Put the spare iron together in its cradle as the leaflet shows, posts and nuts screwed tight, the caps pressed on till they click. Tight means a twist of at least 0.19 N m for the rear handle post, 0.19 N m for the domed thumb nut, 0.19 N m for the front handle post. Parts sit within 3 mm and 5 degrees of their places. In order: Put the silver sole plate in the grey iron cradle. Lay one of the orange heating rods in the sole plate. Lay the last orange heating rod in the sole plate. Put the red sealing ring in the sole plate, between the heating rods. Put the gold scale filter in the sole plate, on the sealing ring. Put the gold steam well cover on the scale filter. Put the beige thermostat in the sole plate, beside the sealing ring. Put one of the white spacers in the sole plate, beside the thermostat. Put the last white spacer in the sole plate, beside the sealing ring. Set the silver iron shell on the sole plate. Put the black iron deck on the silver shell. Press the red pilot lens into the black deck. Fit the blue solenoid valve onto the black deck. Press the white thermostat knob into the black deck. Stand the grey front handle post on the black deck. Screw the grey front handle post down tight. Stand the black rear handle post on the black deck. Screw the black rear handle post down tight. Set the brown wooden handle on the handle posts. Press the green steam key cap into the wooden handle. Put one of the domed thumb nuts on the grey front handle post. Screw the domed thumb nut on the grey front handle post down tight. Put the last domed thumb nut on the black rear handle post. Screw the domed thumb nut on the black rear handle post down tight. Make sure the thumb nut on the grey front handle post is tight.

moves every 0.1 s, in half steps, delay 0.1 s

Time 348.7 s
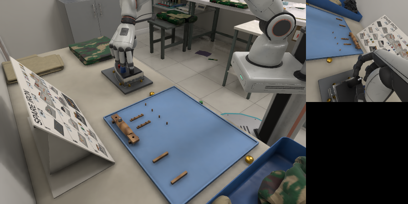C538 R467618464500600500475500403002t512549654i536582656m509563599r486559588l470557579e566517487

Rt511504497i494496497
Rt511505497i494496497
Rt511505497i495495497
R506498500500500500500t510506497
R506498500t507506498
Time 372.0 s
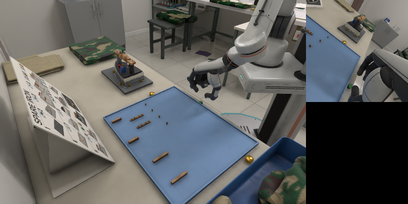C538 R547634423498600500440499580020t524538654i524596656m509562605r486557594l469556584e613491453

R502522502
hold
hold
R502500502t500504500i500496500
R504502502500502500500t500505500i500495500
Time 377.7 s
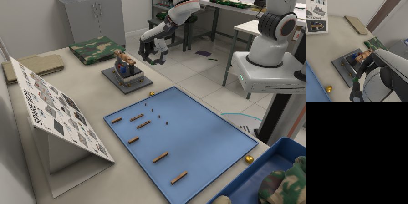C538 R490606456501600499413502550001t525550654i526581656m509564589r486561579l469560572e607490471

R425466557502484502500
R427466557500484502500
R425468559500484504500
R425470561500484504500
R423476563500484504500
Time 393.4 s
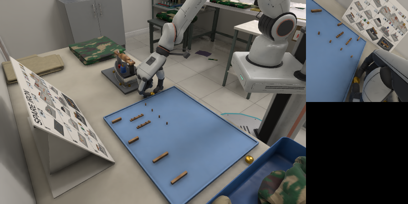C538 R492642440501600500419500442007t525545654i525586656m509562595r486558585l470558577e584500473

Rm500500496r500501496l500501497
hold
R500478502m500502498r499502498l500501498
R500450502
R498422506
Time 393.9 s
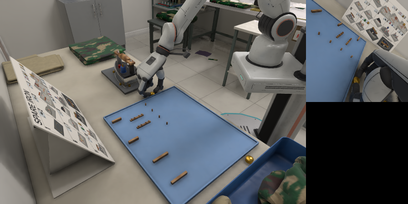C538 R492639440500600500419500442006t524546654i526585656m509563590r486560580l469559573e587498474

R493408512t500503500i500498500
R483402521m500500502r500500501l501499501
R475404533m500499503r500500502l501498502
R464410547m500499503r500500503l501499503
R456418556
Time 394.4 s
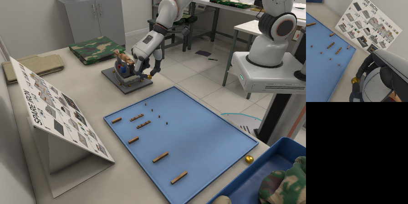C538 R487614446500600500419500442006t524547655i525585656m509563592r486560582l469558574e598493477

R449430566t501504499i501496499m500500501r500500501
R445444572t501505498i501495498
R441452576m500500499r500500498l500500499
R439458577t501506497i501494498m500501497r500501497l500500498
R439466575t500506497l500501497
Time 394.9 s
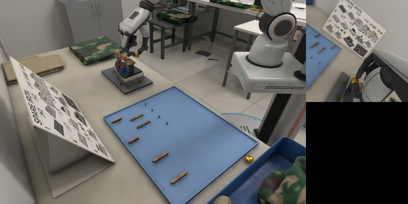C538 R472598464501600500419500442005t525547655i526584656m509563593r486560582l469558575e590496483

R437468577m500501498r500501498
R439480577
R437492577500500502500
R445520566
R456548554
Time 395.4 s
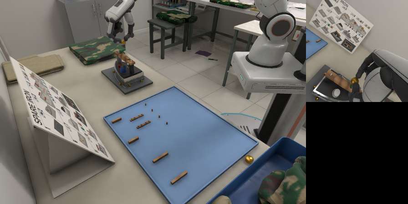C538 R454593485501600499419500441006t524547655i526584657m509564590r486561580l469559573e575508492

R475558533
R491552514
R500532504
hold
hold
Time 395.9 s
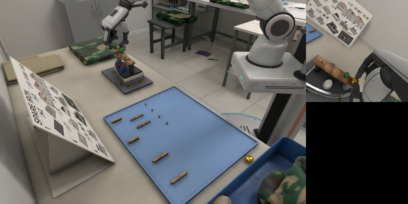C538 R449606492501600499419500441006t524547655i526584657m509564590r486561580l469559573e570514494

hold
hold
hold
R502498498
R502500498
hold
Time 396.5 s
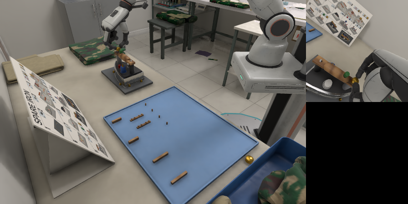C538 R449606492500600500419500441006t524547655i526584657m509564590r486561580l469559573e570513494

hold
hold
R502496500500500498500
R500496500502500494500
R498498498506500490500
R496498498508500490500
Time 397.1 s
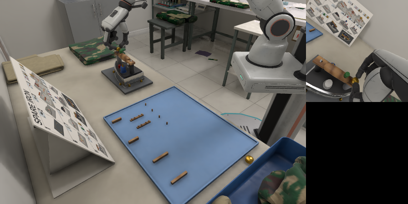C538 R449606492503600501419503442006t524547655i526584657m509564590r486561580l469559573e568515494

R498498500506500490500
R500500500
R502502500
R502502500
R502502500
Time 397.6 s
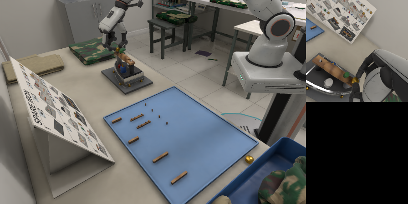C538 R449607492509599505419510442006t524547655i526584657m509564590r486561580l469559573e566518493

R502502500
R502502500
R502502500
hold
R502498500
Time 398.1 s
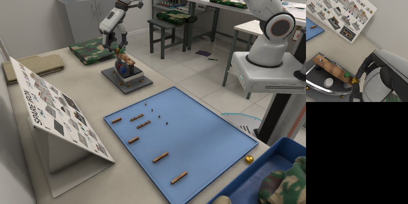C538 R449607492509599505419510442006t524546655i526584657m509564590r486561580l469559573e566518493

hold
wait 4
Rt500505498i500496498m500500499r499501499
Rt500502499i500498499r500500499
Rt500499500i500501500m500500501r500499500
Rm500500501
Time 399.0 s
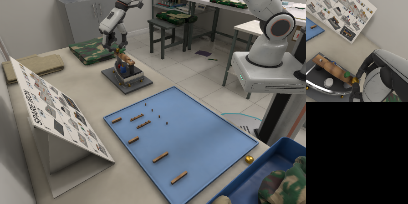C538 R449607491509599505419510442007t524546655i525584657m509564589r486561580l469559572e566518493

Rt500498500i500502500
Rt500497500i500503500r500501500
Rt500495500i499506500m500499501r500500501l500499501
Ri499506500m500499507r500498506l501498505
Rt500498500m500498510r500498505l500498504
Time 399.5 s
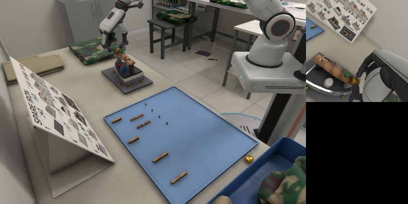C538 R449607492509599505419510442014t524541655i525591657m509563593r486559582l469558574e566518493

Rm499499510r500496506l501498507
Rm499499507r500499507l500500505
R504498500498500504500m500500505r500500506l500500504
R504500500496500508500r500501505l501500502
R504500502496500510500l501500502
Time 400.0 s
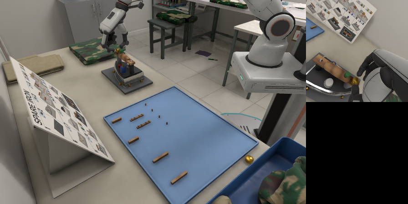C538 R449608491506600503419507442015t524541655i524593657m509562605r486557592l469557582e567516493

R506502500496500508500l501500502
R506504500496500508500l500499502
R504504500496500506500
R502502500
R502500500l501500500
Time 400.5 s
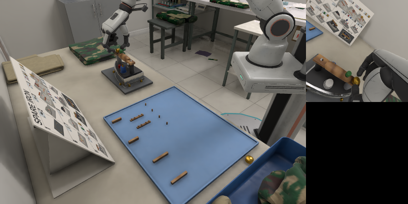C538 R449609491501600500419500441015t524541655i524593657m509562605r486557594l469556585e569514494

R502500500
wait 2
Rt500502500i500497500
Rt500505500i500494500
Ri501494500
Ri501494500
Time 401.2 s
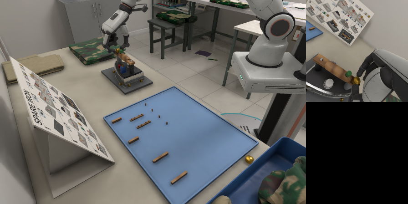C538 R449609491501600500419500441010t524544655i525589657m509562605r486557594l470556584e569514494

Rt500497500i500498500
Rt500499499i500498498r500500499
Rt501503498i501496497m500500496r500500496l500500497
Ri501495497m500499495l501500496
Rt501505499i501494498m500500495r500500496
Rm500500495r499500496l501501496
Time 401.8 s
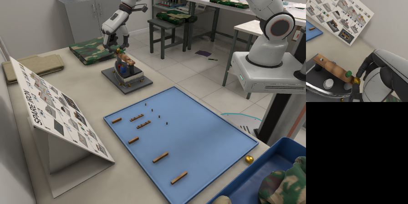C538 R449609491501600500419500441008t524545654i525586656m509561601r486557590l470556581e569514494

Ri501494498m500500496r499500496
Rm500500496r500501496l500501497
Rm500500496r500501496l500501497
Rm500500496r500501496l500501497
Rt500504498m500500496r500501496l500501497
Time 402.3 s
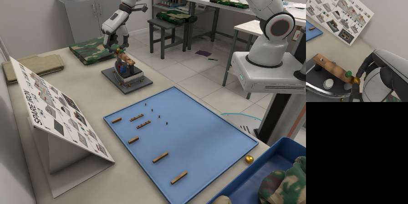C538 R449609491501600500419500441007t525545654i525586657m509562594r486558584l470558576e569514494

hold
Rm500502498r499502498l500501498
hold
hold
Rm500501499r500502499
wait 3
Rt500503499i500497499m500500502r500499501l500500501
Rt500496500i500504500m500500503r500499503l500499502
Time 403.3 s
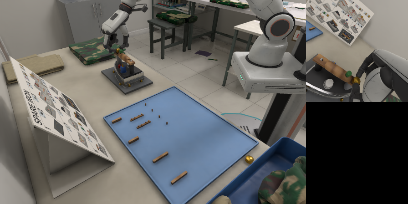C538 R449609491501600500419500441009t524545654i525586657m509564589r486561580l469559573e569514494

Rt499495500i502505500m500499504r500499503l501499503
Rt494497500i507503500m500499503r500500503l501499503
Rt488502500i512498500m500500503r500500503
Rt485506500i513494500m500500503l500500502
Rt489507500i508493500r500499502
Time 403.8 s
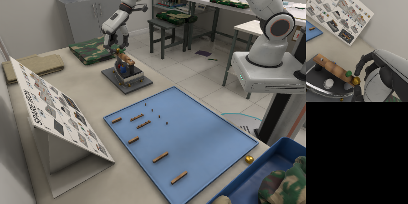C538 R449609491501600500419500441010t512544654i538587657m509563595r486560585l469558577e569514494

Rt496507499i502493499m500500502l501500502
Rt503508499i497492498r500500501
Rt506508499i495492498m500500501r500500501
Rt506505499m500500501r500500501
Rt506503499i496496498
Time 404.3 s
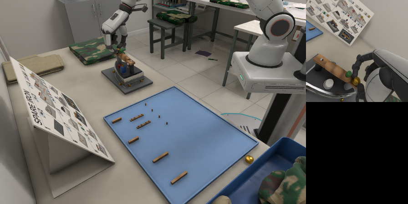C538 R449609491501600500419500441000t510552654i539580657m509563597r486559587l470558579e569514494

Rt507502499i496497497r500500501l500500501
Rt508502499i495497497m500500501
Rt509502498i494497497
Rt509502498i493497497
Rt510503498i494496497
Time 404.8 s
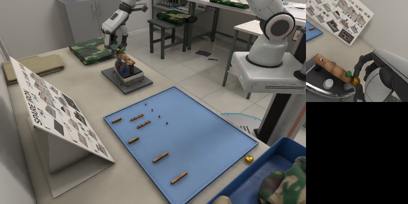C538 R449609491501600500419500441005t516548654i532584657m509563598r486559588l469558579e569514494

Rt509504498i495495497
Rt508505497i497494497
Rt503498500i497501500
Rt502495500i499504500
Rt501495500i500504500
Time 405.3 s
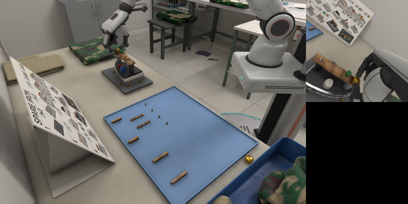C538 R449609491501600500419500441010t524544654i525588657m509563598r486559588l469558579e569514494

Rt496497500i504502500
Rt490501500i510499500
R502498500t485505500i513495500
Rt487507500i511494500
Rt494507500i505494499
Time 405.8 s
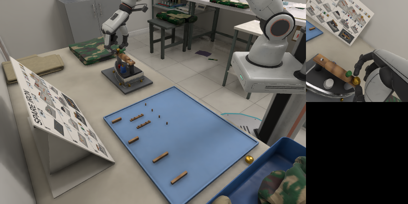C538 R449609491501600500419500441007t509546654i540585657m509563598r486559588l469558579e569514494

Rt501507499i499493498
Rt505508498i495492497
Rt506506499i495493498
Rt505504499i496495498
Rt506503499i496496498
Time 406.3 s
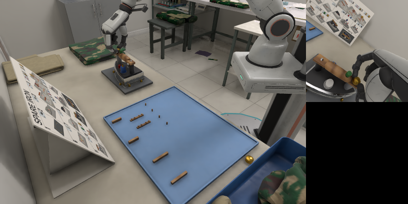C538 R449609491501600500419500441000t510552654i538580657m509563598r486559588l469558579e569514494

Rt507502498i495497497
Rt509502498i494497497
Rt510502498i494497497
Rt510503498i494496497
Rt509504497i494495497
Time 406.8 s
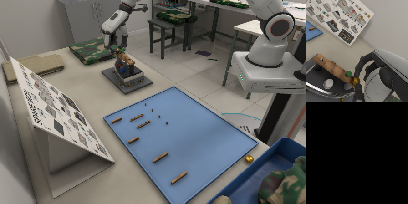C538 R449609491501600500419500441006t518547654i531585657m509563598r486559588l469558579e569514494

Rt508505497
Rt504499500i497500500
Rt502497500i499503500
Rt501495500i500505500
Rt498496500i502503500
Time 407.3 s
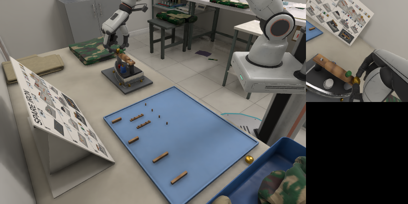C538 R449609491501600500419500441012t524543654i525589657m509563598r486559588l469558579e569514494

Rt492499500i507500500
Rt487503500i512496500
Rt486507500i513493500
Rt491507500
Rt498507500i501494499
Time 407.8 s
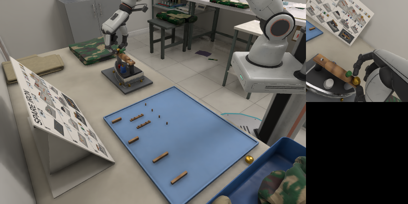C538 R449609491501600500419500441005t507547654i541584657m509563598r486559588l469558579e569514494

Rt504508499i496493498
Rt506508498i495492497
Rt506504499i496494498
R502498500t506503499i496496498
Rt507502498i495496497
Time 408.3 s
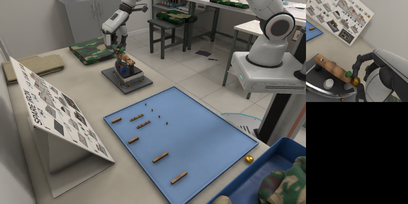C538 R449609491501600500419500441000t510552654i538580657m509563598r486559588l469558579e569514494

Rt508502498i494497497
Rt509502498i494497497
Rt510503498i494497497
Rt510504497i495496497
Rt509505497i495495497
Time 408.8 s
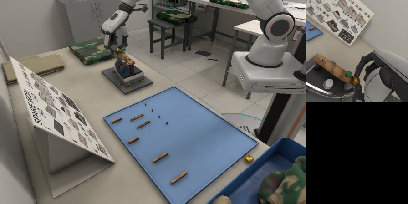C538 R449609491501600500419500441006t519547654i530585657m509563598r486559588l469558579e569514494

hold
Rt503498500i498501500
Rt501495500i499504500
Rt500495500i500504500
Rt495497500i505502500
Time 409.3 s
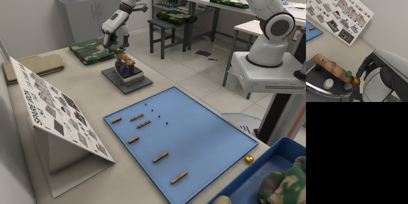C538 R449609491501600500419500441013t524542654i525589657m509563598r486559588l469558579e569514494

Rt489501500i511498500
Rt486506500i514495500
Rt488507500i510494500
Rt495507500i504494499
Rt502508499i498493498
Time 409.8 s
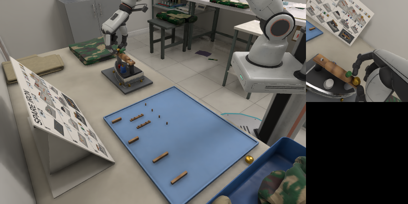C538 R449609491501600500419500441004t507548654i541583657m509563598r486559588l469558579e569514494

Rt506508498i495492497
Rt506505499
Rt506503499i496495498
Rt507503499i496496498
Rt508502499i495497498
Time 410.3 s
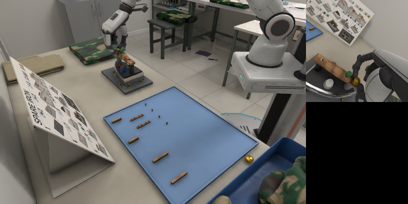C538 R449609491501600500419500441000t511551654i538581657m509563598r486559588l469558579e569514494

Rt509502498i494497497
Rt509503497i493497497
Rt509503497i493496497
Rt509504497i494495497
Rt508505498
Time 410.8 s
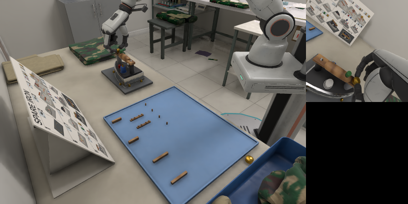C538 R449609491501600500419500441007t520546654i527585657m509563598r486559588l469558579e569514494

Rt504499500i498501500
Rt502496500i499503500
Rt501495500i500505500
Rt497497500i503503500
Rt491500500i509500500
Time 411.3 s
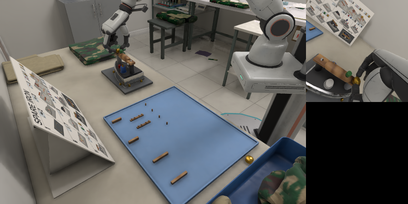C538 R449609491501600500419500441014t523541654i526590657m509563598r486559588l469558579e569514494

Rt486504500i513496500
Rt486507500i512493500
Rt492507500i506493500
Rt500507499i500493498
Rt505508499i496492498
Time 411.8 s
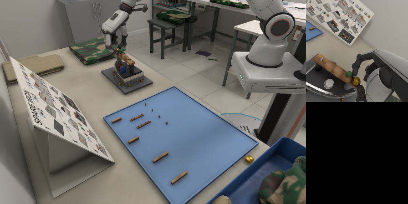C538 R449609491501600500419500441002t507549654i541581657m509563598r486559588l469558579e569514494

Rt506508498i495493497
Rt506504499i496495498
Rt506503499i496496498
Rt507502499i495497498
Rt508502498i494497497
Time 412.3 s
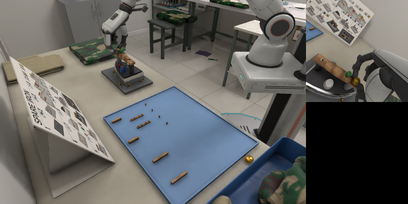C538 R449609491501600500419500441000t511551654i537581657m509563598r486559588l469558579e569514494

Rt510502498i494497497
Rt510503498i494497497
Rt510504497i494496497
Rt509505497i495495497
hold
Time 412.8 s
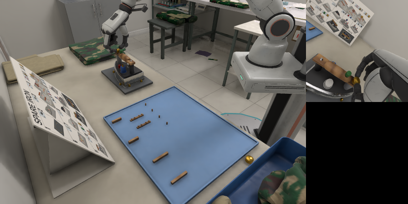C538 R449609491501600500419500441007t522546654i527585657m509563598r486559588l469558579e569514494

Rt502497500i498502500
Rt501495500i500505500
Rt499495500i501504500
R502500500t494498500i507501500
Rt488502500i512497500
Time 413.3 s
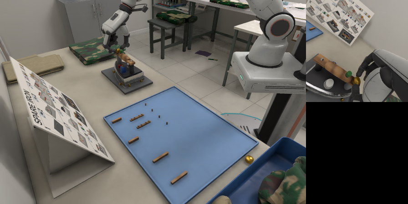C538 R449609491501600500419500441014t522541654i528590657m509563598r486559588l469558579e569514494

Rt485506500i513494500
Rt489507500i508494500
Rt496507500i502494499
Rt503508499i497493498
Rt506508498i495492497
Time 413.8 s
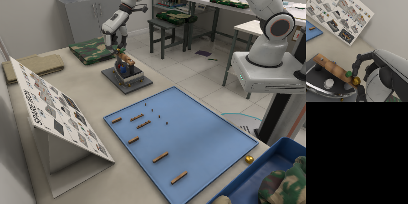C538 R449609491501600500419500441000t508551654i540581656m509563598r486559588l469558579e569514494

Rt506505499i496494498
Rt506503499i496496498
Rt507502499i496496498
R502498500t508502498i495497497
Rt509502498i494497497
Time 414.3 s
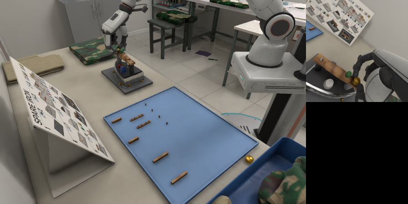C538 R449609491501600500419500441001t512550654i536582657m509563598r486559588l469558579e569514494

Rt510503498i494497497
Rt510503498i494496498
Rt509504497i495495497
Rt508505497i496494497
Rt503499500i497501500
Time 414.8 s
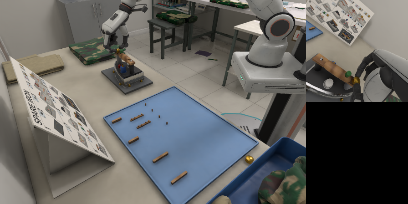C538 R449609491501600500419500441007t523546654i526585657m509563598r486559588l469558579e569515494

Rt501496500i499504500
Rt500495500i500505500
Rt496497500i504503500
Rt490500500i510499500
Rt486505500i514495500
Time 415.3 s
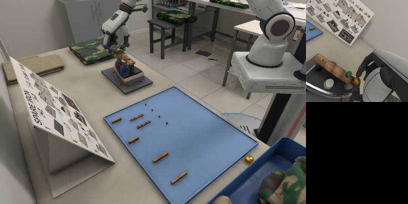C538 R449609491501600500419500441014t519541654i530590657m509563598r486559588l469558579e569514494

Rt487507500i511493500
Rt494507499i505493499
Rt501508499i499493498
Rt506508499i496492498
Rt507506499i496494498
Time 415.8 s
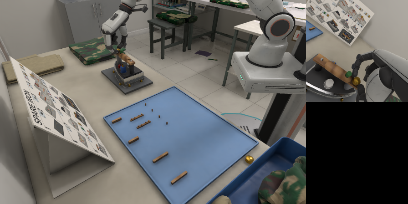C538 R449609491501600500419500441000t509552654i540580656m509563598r486559588l469558579e569514494

Ri496495498
Rt506503499i495496498
Rt507502498i494497497
Rt509502498i494497497
Rt510503498i494497497
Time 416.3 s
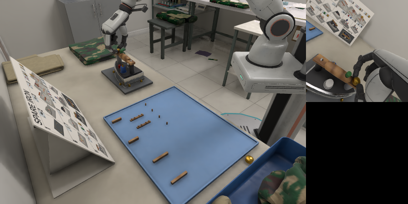C538 R449609491501600500419500441003t514549654i535583657m509563598r486559588l469558579e569514494

Rt510503498i494496497
Rt509504498i494495497
Rt508505497i496495497
Rt504499500i497500500
Rt502497500i499503500
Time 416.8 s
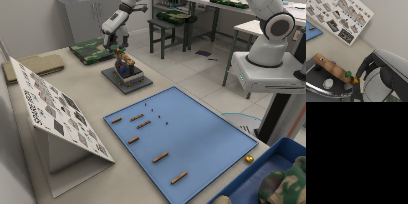C538 R449609491501600500419500441008t523545654i526586657m509563598r486559588l469558579e569515494

Rt501495500i500505500
Rt498496499i502503499
Rt492499500i507501500
Rt487503500i512496500
Rt486507500i513493500
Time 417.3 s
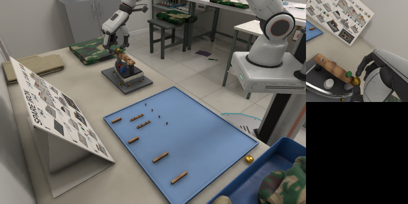C538 R449609491501600500419500441013t515542654i533589657m509563598r486559588l469558579e569514494

Rt491507500
Rt498507500i501494499
Rt504508499i496493498
Rt506508498i495492497
Rt506504499i496495498
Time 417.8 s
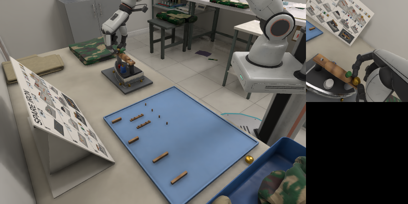C538 R449609491501600500419500441000t509552654i539580656m509563598r486559588l469558579e569514494

Rt506503499
Rt507502499i496497498
Rt508502498i495497497
Rt509502498i494497497
Rt510503498i494497498
